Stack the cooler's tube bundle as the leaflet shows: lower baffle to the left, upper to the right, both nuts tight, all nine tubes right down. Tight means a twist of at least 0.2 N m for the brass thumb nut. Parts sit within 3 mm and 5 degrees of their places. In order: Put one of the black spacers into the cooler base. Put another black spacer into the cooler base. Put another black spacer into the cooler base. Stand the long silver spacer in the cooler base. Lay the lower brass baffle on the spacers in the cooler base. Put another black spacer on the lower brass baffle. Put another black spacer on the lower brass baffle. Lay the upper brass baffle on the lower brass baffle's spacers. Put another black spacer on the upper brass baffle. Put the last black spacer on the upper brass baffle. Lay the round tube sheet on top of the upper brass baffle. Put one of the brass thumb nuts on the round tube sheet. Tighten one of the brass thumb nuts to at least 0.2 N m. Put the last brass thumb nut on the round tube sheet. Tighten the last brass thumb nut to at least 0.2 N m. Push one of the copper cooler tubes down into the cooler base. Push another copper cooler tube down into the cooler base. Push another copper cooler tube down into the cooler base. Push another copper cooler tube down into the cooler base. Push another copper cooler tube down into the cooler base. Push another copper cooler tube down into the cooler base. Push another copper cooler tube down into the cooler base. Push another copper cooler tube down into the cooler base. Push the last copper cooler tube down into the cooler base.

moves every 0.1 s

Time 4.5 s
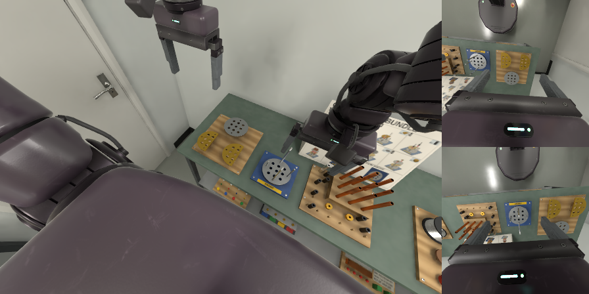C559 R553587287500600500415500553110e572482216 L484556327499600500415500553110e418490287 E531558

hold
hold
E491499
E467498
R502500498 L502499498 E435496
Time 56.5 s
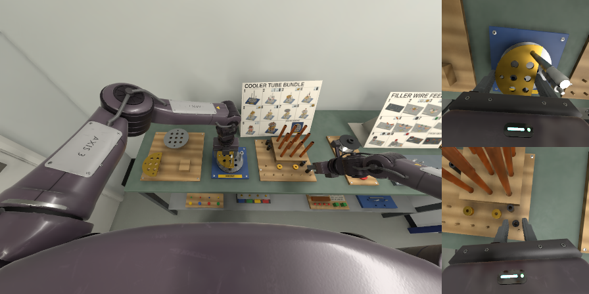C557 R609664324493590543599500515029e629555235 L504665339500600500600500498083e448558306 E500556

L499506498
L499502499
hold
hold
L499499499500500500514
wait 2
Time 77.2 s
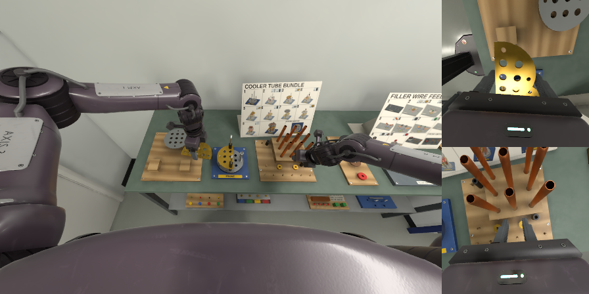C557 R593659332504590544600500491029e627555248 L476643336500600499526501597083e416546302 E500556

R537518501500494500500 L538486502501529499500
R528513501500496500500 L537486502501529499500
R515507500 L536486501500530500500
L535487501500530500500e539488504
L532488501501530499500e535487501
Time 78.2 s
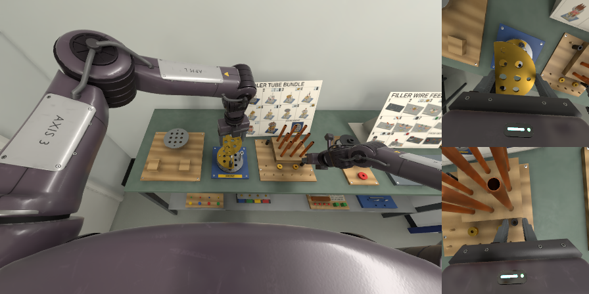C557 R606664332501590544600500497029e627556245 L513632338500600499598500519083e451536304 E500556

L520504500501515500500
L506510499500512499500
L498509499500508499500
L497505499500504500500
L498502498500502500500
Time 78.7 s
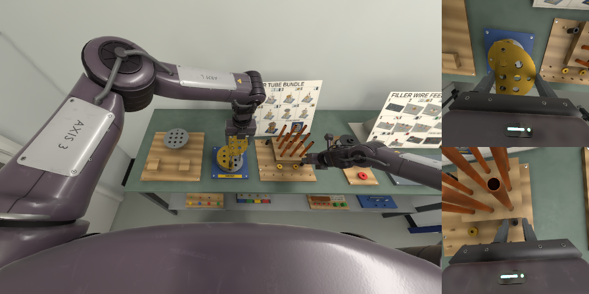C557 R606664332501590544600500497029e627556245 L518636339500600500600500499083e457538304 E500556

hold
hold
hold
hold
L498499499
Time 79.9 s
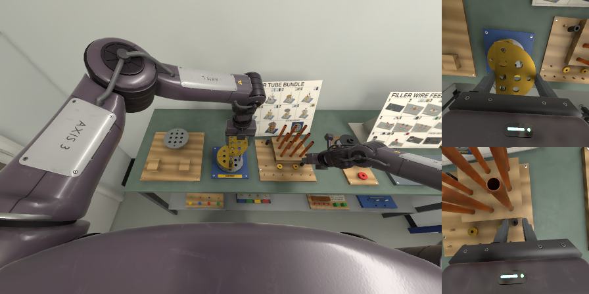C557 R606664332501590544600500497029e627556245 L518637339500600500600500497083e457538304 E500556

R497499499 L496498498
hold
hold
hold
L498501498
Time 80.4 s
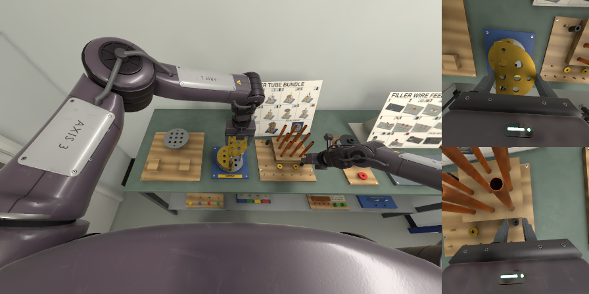C557 R605665332501590544600500497029e627556245 L517637339500600500600500497083e457538304 E500556

L498504498500499500500
L498505498
L498506499
L498510499
L499516498
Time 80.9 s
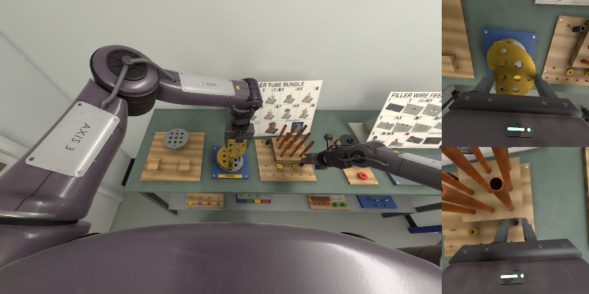C557 R605665332501590544600500497029e627556245 L517642339500600499600500498083e457541304 E500556

L499524498501500500500
L499528498
L499523498
L499515499
R499498498 L498509498
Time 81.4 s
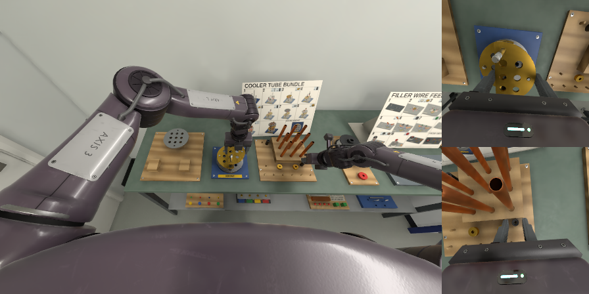C557 R605665332501590544600500497029e627556245 L517655338500600500600500498083e460549304 E500556

L498506498
hold
hold
hold
L499500499500500500514
hold
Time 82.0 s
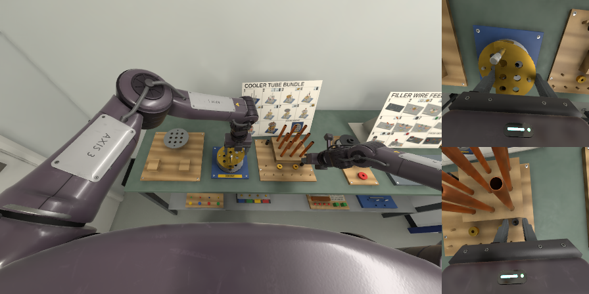C557 R605664332501590544600500497029e627556245 L517656339500600500600500498083e460551304 E500556

hold
hold
hold
hold
hold
hold
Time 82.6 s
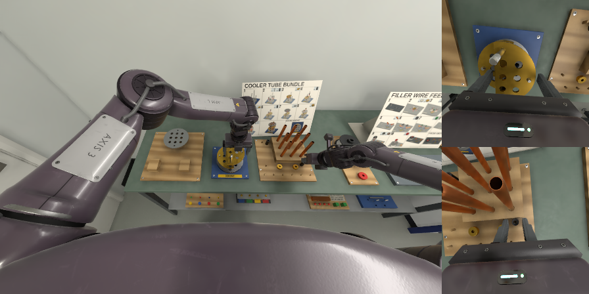C557 R605664332501590544600500497029e627556245 L517657339500600500600500498097e460551304 E500556

R499506499 L498490498
R499513499 L499480498
R498516498500499500500 L499471499
R499515498500499500480 L499466499
R499511499 L498470499
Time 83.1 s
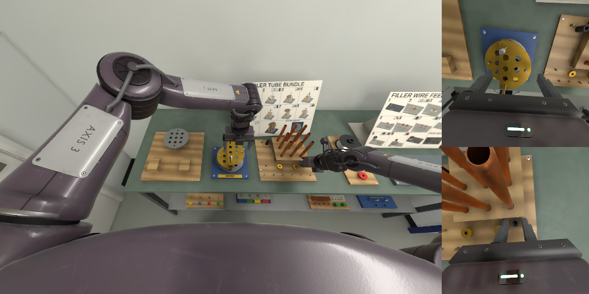C557 R605672332501590543600500498029e626558249 L517643339500600500600500498097e458544304 E500556

R499506499 L498478498
L499486498
R499500498 L499491499
L499495499
hold
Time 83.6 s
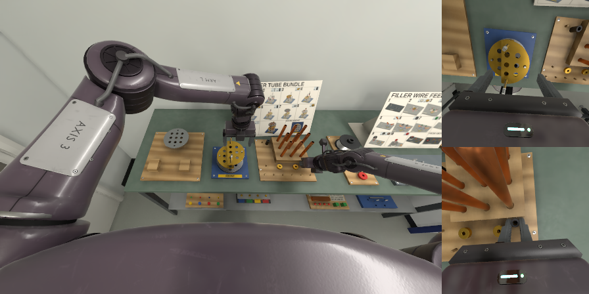C557 R605673332501590544600500498017e626558250 L517638339500600500600500498097e457539304 E500556

hold
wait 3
R499487499 L491494500500499498500
R499474499 L482489502501499496460
R498459500 L470491506503497491460
R497449499 L461496508503495486460
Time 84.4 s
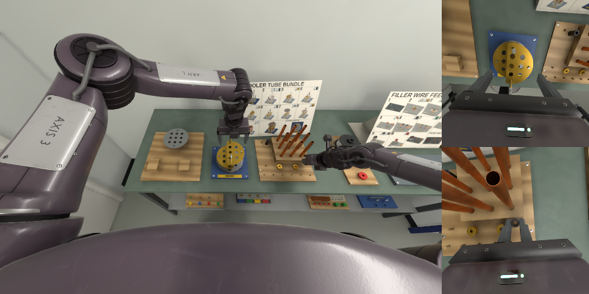C557 R605663332500590544600500498017e627556244 L510635340507600502600493500097e443537305 E500556

R496444500 L455500509504495483500
R494445501 L453503511505495482500
R483450503 L454504512504495483460
R471458506500499500500 L454505511503495484500e444513476
R460469509500497500500 L453506512504495485500
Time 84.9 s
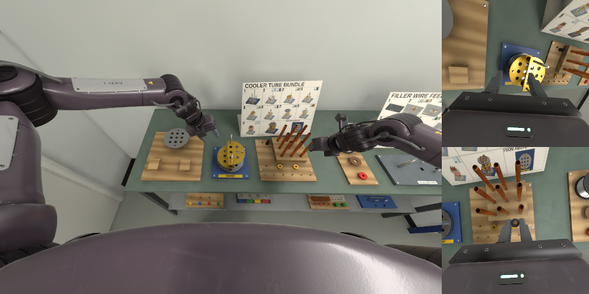C557 R598636334500590544600500499017e629553238 L486637347537592511592462508050e405543297 E500556

R451478510500495500500 L452506512504495485500
R446486510500495500500 L452506511504495485500
R445492509500495500500e488491545 L451505511504495485500
R445496509500495500500 L452504511504495485500
R446496510501496500500 L452504511504495486500
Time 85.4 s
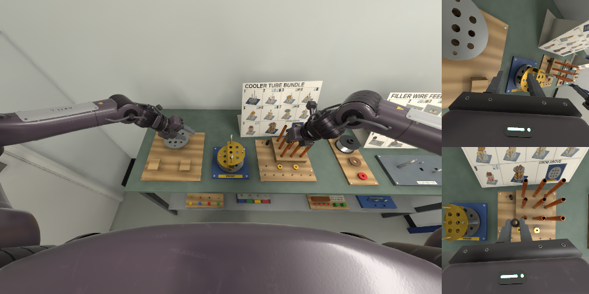C557 R570629340496590544600500508017e624550258 L460640355560577522576437513051e384552279 E500556

R446497509500496500500 L452505511504495486500
R447497509500495500500 L453505512504495485500
R446497510500495500500e468494543 L454507512504495484500
R446497510500496500500e464492541 L455511511504494483500
R447497509500496500500 L458517511505494481500
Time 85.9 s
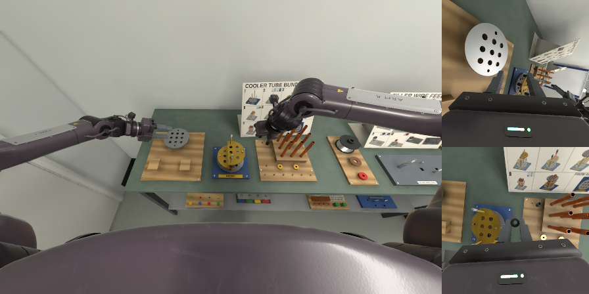C557 R540628346493590543599500516017e609546283 L434644362577555534553416514051e378562270 E500556

R447498509500495500500 L462523510505494481500
R453499508501495501500 L473527506505495484500
R459500507501496501500 L483530504504495486500
R468501505500497500500 L490529503503495488500
R480506503500499500500 L496526501502496490500
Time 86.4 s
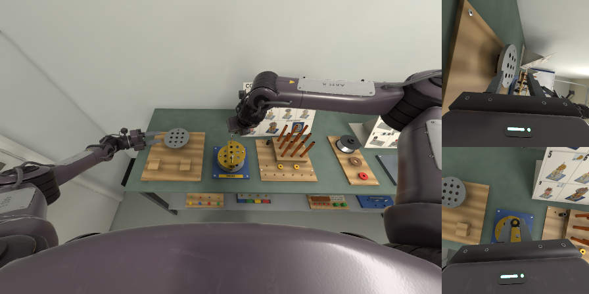C557 R516628351490590542597500524017e591546297 L420659366586527544525404511051e391588272 E500556

R490509501 L501519499502497493500e548533518
R496506499 L504509498501498496500e532517513
R499501499 Le514505507
L503498498
hold
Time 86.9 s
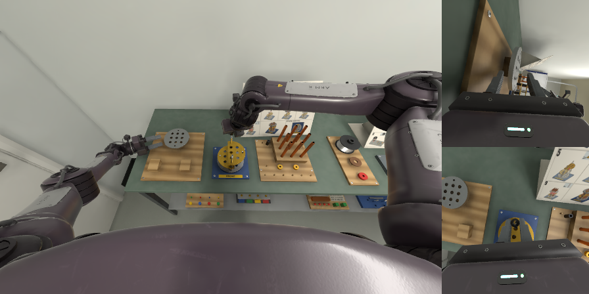C557 R512631352490590543597500524017e587548298 L419665366586520547518402510051e403598276 E500556

hold
hold
hold
hold
R502499498
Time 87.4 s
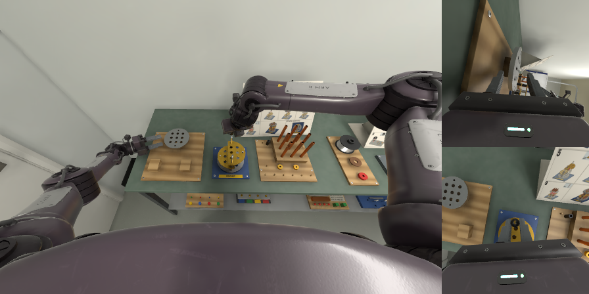C557 R512631352490590543597500524017e587548298 L419666366586520547518402510051e403598276 E500556

R503500498
R504500499
hold
hold
hold
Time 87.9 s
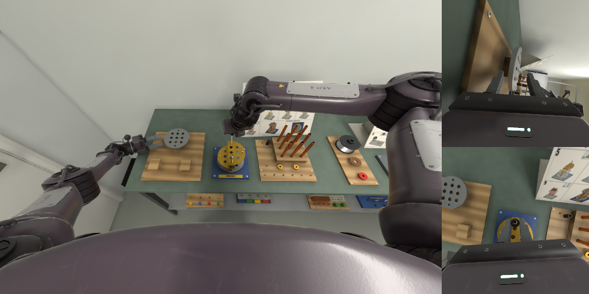C557 R513631352490590543597500524017e588548298 L419665366586520547518402510051e403598276 E500556

R500501499
R500504499
R500505499
R501506499
R501508498
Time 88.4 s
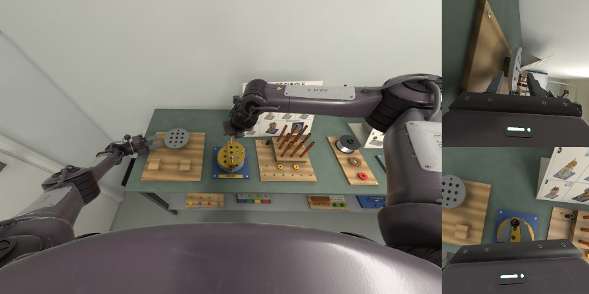C557 R513634352490590543597500524017e587549298 L419665367586520547518402510051e403598277 E500556

R501513499
R501521499
R502527499
R502525499
R501519498
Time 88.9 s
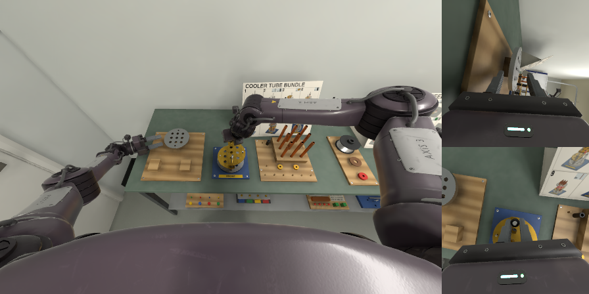C557 R513647352490590543597500524017e586556299 L419666366586520547518402510051e403598276 E500556

R501512499
R501507499500500500512
hold
R501501499
hold
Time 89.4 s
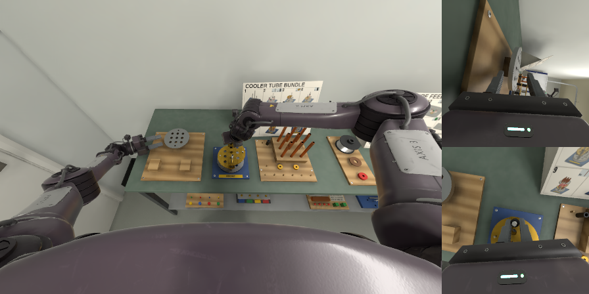C557 R513649352490590543597500524018e585558299 L419665367586520547518402510051e403598277 E500556

hold
hold
R501499498
hold
hold
hold
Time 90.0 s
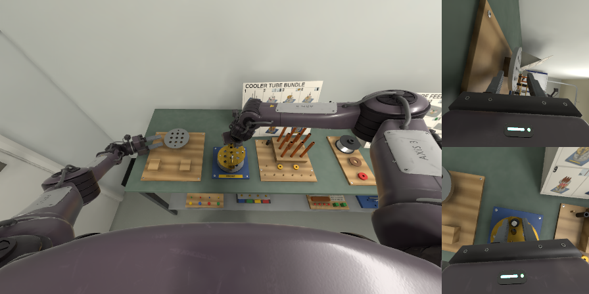C557 R513650352490590543597500524029e585558299 L419665366586520547518402510051e403598276 E500556

R501488499
R501477499500501500500e499487501
R502471499500508500500
R504470500500516500500
R509472502500522500500
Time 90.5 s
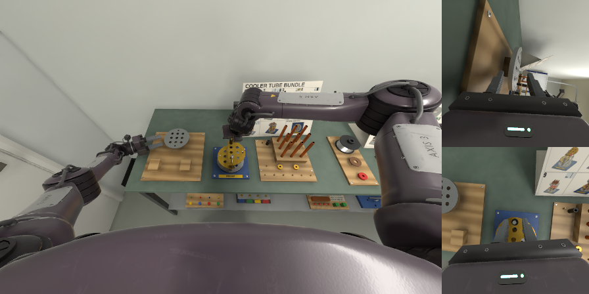C557 R513638352495590543599500512029e584552300 L419666366586520547518402510051e403598277 E500556

R515477503500525500500
R522490505500524500500e488486504
R527503506500523500500e488485504
R529510507500525499500e486487503
R530513507500526499500e482492505
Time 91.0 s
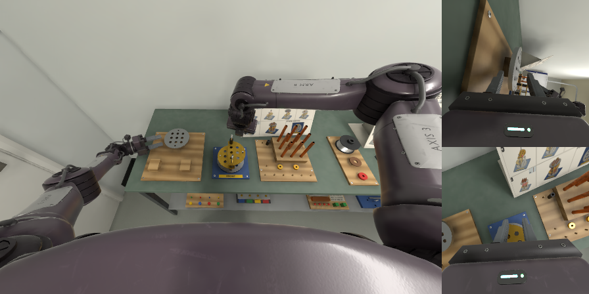C557 R525635356515590541594500465029e579546302 L419666367586520547518402510051e403598277 E500556

R532516508500526500500e488503504
R534520508500526500500e493513503
R537524508500526500500
R539526509500525500500
R540527509500525500500
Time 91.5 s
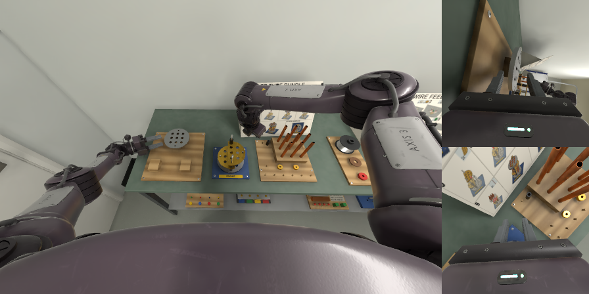C557 R544647361533590528566500424029e575552303 L419666366586520547518402510051e404598277 E500556

R539526509501526500500
R538526509501526500500
R537526508500524500500
R532522507500521500500
R524516505501516500500
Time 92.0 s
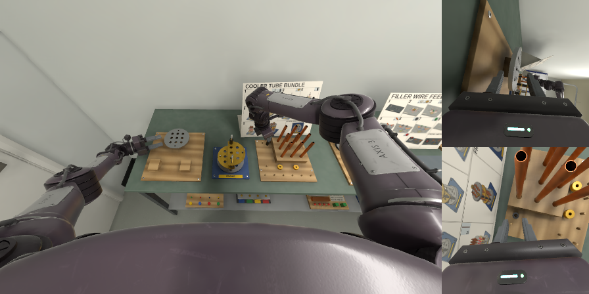C557 R564662366542590510524499403029e569564303 L419666366586520547518402510051e404598277 E500556

R514508502501509500500
R507503499500504499500
hold
hold
hold
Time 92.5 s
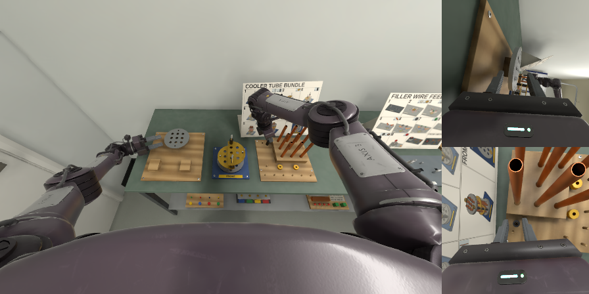C557 R568665367544590506515500401029e565568303 L419666366586520547518402510051e404598277 E500556

hold
hold
hold
R500499497
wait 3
R502506497
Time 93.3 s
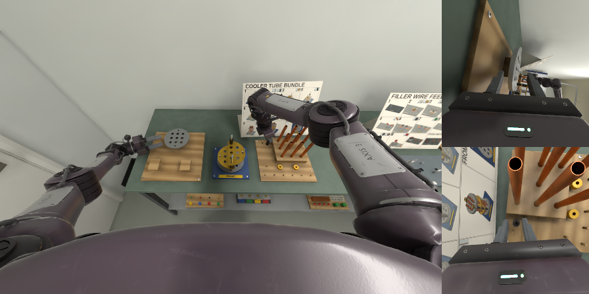C557 R568665367544590506515500401029e565568303 L419666366586520547518402510051e404598277 E500556

R502513497
R501516497
R501515498501500501481
R501511497
R502506498500500500500
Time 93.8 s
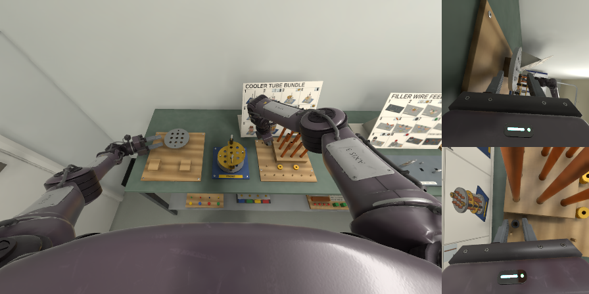C557 R568672366543590507515500401029e563573302 L419666366586520547518402510051e404598277 E500556

R501503498
hold
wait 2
R501499497500500500493
hold
hold
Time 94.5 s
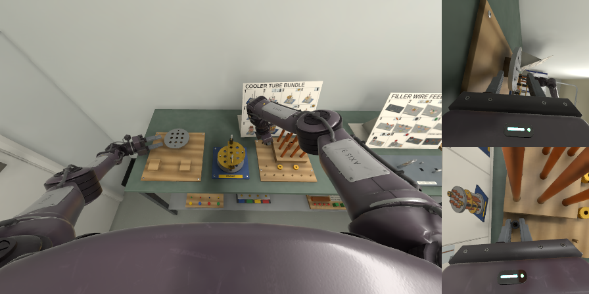C557 R568673367544590506515500401017e560574302 L419666366586520547518402510051e404598277 E500556

R501488497
R499476496
R491470489500499500500
R481469480500497500500
R473470477500488500500e516472502
